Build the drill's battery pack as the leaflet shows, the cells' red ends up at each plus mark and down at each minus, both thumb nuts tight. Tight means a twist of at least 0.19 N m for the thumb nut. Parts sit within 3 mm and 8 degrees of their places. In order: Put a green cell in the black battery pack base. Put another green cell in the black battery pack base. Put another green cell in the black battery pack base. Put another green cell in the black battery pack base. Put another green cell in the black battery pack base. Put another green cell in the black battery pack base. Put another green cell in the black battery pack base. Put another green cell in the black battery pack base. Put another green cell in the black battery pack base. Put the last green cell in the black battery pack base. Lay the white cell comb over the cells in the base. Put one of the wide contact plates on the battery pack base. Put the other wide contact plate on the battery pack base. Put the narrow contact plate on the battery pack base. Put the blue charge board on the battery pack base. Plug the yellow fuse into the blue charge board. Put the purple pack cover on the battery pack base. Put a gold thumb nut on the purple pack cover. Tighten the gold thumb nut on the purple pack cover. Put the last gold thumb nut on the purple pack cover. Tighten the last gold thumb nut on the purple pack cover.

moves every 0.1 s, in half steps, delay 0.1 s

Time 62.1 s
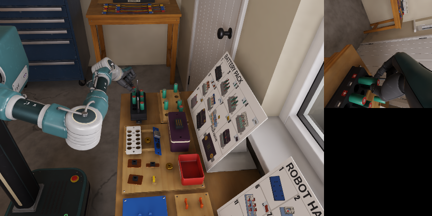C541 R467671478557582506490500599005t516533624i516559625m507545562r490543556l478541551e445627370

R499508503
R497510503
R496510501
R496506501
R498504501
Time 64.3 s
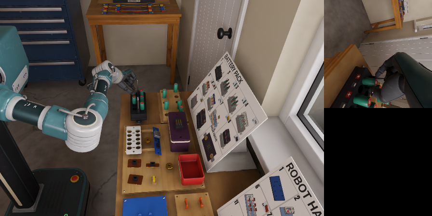C541 R467674478557582506490499599013t515527624i515567626m506542572r490540564l478540557e445629370

Rm500501502
hold
Rm500501502l501500501
R497494503t500499500i500502499
R496482501
R496464501l500499501
R494450502
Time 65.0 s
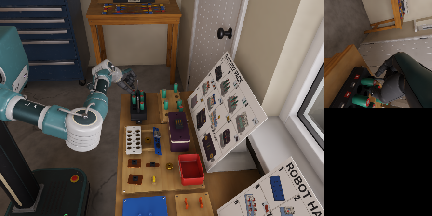C541 R467671478557582506490499599015t515526624i516568625m506544575r490540566l479540559e445626370

R499438498
R508432493
R521446488500508500500
R531478485498522501500
R543500483498530501500
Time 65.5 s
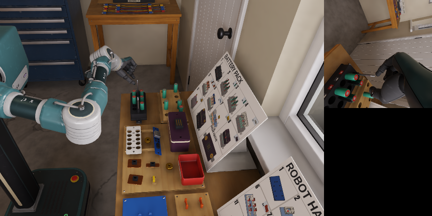C541 R470657476557582504494499600015t515526624i516569625m506544575r490540566l479539560e446618369

R553510481500532500500e500502506
R558510479499532498500
R560510476499534498500
R560510476500534500500
R561508476500532500500
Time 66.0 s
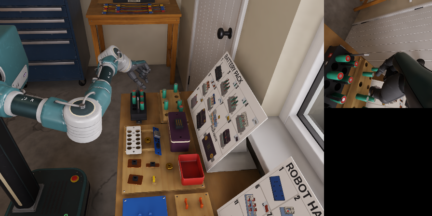C541 R485659469555582486525500597015t515526624i516569625m506544575r490540566l479539560e446620371

R561508476499532498500
R561510474499532498500
R561510474499532498500
R561510476499532498500e504498522
R561508476500532500500
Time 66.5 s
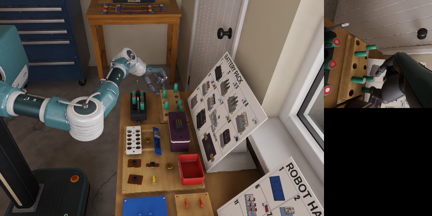C541 R502662461548582470553500585015t515526624i516569625m506544575r490540566l479539560e447621376

R564506477500532500500
R556506480499532498500
R541506485499532498500
R532516488499524498500
R530538489499512498500
